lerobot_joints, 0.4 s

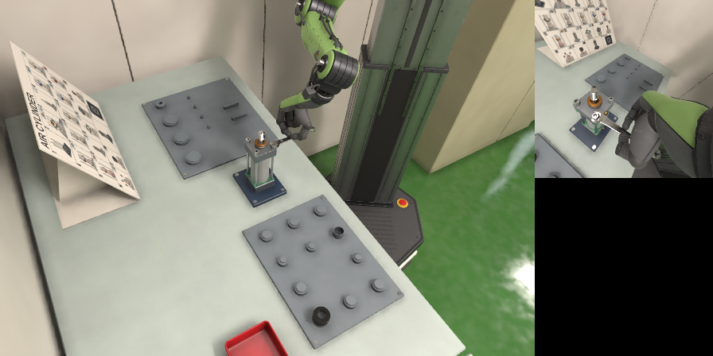R joints -12 24 116 -112 145, 321 -350 140, 35 0 -94, -69 -68 -26, 0, tips 18 35 106, 19 55 107, 7 45 65, -10 42 58. Torso joints 941. Base. Camera 1066 -390 881, -64 -1 -77, -6 100 3
{"j1.pos": -11.9, "j2.pos": 24.0, "j3.pos": 115.6, "j4.pos": -112.5, "j5.pos": 144.9, "grip.pos": 0, "thumb_x.pos": 17.6, "thumb_y.pos": 34.8, "thumb_z.pos": 106.3, "index_x.pos": 19.1, "index_y.pos": 55.0, "index_z.pos": 107.5, "middle_x.pos": 6.7, "middle_y.pos": 44.7, "middle_z.pos": 64.5, "ring_x.pos": -9.8, "ring_y.pos": 42.0, "ring_z.pos": 57.6, "t1.pos": 940.8, "forward.pos": 0.0, "left.pos": 0.0, "turn_left.pos": 0.0}

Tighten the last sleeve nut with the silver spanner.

{"j1.pos": -12.7, "j2.pos": 24.4, "j3.pos": 116.3, "j4.pos": -112.3, "j5.pos": 143.6, "grip.pos": 0, "thumb_x.pos": 17.7, "thumb_y.pos": 38.8, "thumb_z.pos": 103.9, "index_x.pos": 18.9, "index_y.pos": 52.1, "index_z.pos": 106.1, "middle_x.pos": 6.7, "middle_y.pos": 44.8, "middle_z.pos": 64.5, "ring_x.pos": -9.7, "ring_y.pos": 41.2, "ring_z.pos": 58.2, "t1.pos": 940.8, "forward.pos": 0.0, "left.pos": 0.0, "turn_left.pos": 0.0}
